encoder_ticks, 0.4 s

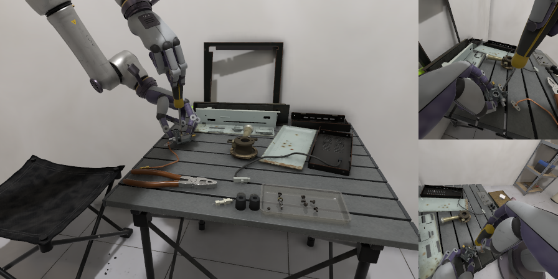R joints -27 89 41 130 -83 -21, 565 25 183, 28 1 -96, -27 -96 -9, 15, tips 14 35 136, 24 69 138, 5 65 137, -11 28 71. L joints 17 95 62 -112 -35 83, 602 62 23, -30 -55 -78, -88 48 0, 31, tips 17 -29 136, 24 -73 137, 5 -79 137, -11 -28 70. Camera 145 -487 320, 66 63 -40, 69 -72 -1
1746,3058,2514,3532,1107,1811,15,14,35,136,24,69,138,5,65,137,-11,28,71,2241,3125,2748,777,1653,2993,31,17,-29,136,24,-73,137,5,-79,137,-11,-28,70

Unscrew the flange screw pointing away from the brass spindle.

1733,2994,2692,3415,1253,1763,0,16,51,131,23,54,133,5,62,136,-11,27,71,2243,3132,2743,777,1654,2991,15,13,-50,130,25,-68,136,4,-61,131,-11,-28,71
